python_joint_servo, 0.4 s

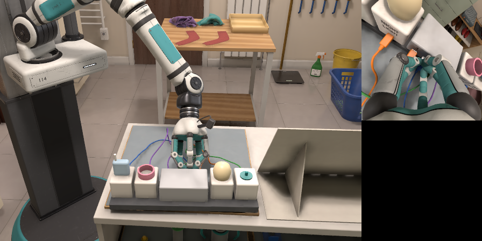R joints -23 53 87 109 -43 49, 738 118 913, 52 -47 -71, -80 -56 -21, 11, tips 0 -12 143, 8 -3 142, 5 10 143, -6 16 145, -13 -10 145. Torso joints 732. Base. Camera 1299 -415 1560, -63 56 -53, 67 75 0
arm.servo_j([-0.406, 0.929, 1.521, 1.911, -0.745, 0.860])
arm.gripper.move(0.011)
arm.move_thumb(0.000, -0.012, 0.143)
arm.move_index(0.008, -0.003, 0.142)
arm.move_middle(0.005, 0.010, 0.143)
arm.move_ring(-0.006, 0.016, 0.145)
arm.move_little(-0.013, -0.010, 0.145)
torso.move(0.732)
base.move(0.000, 0.000, 0.000)

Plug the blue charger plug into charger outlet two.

arm.servo_j([-0.435, 0.960, 1.536, 1.742, -0.824, 1.031])
arm.gripper.move(0.000)
arm.move_thumb(0.000, -0.009, 0.141)
arm.move_index(0.003, -0.001, 0.139)
arm.move_middle(0.002, 0.003, 0.138)
arm.move_ring(-0.002, 0.002, 0.138)
arm.move_little(-0.002, 0.000, 0.138)
